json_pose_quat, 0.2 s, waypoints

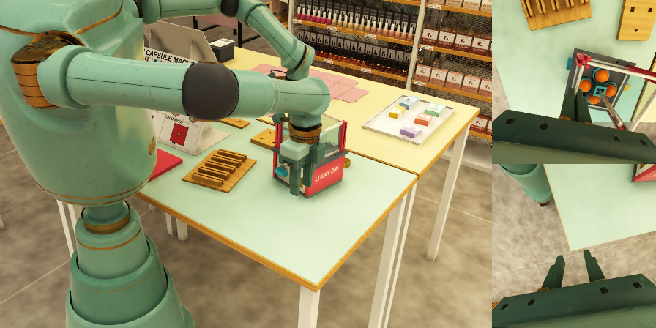R 507 -131 222, 0 0 -100, 61 80 0, 37. L 503 192 196, 1 0 -100, 73 68 1, 3. Base. Camera 437 -1048 831, -5 85 -52, 100 5 0
{"right": {"position": [0.507, -0.131, 0.222], "rotation": [0.001, 0.319, 0.948, -0.001], "gripper": 0.037}, "left": {"position": [0.503, 0.192, 0.196], "rotation": [0.005, 0.399, 0.917, 0.002], "gripper": 0.003}, "base": [0.000, 0.000, 0.000]}

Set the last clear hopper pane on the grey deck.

{"right": {"position": [0.507, -0.130, 0.223]}, "left": {"position": [0.503, 0.193, 0.193], "rotation": [0.007, 0.399, 0.917, -0.004], "gripper": 0.024}}
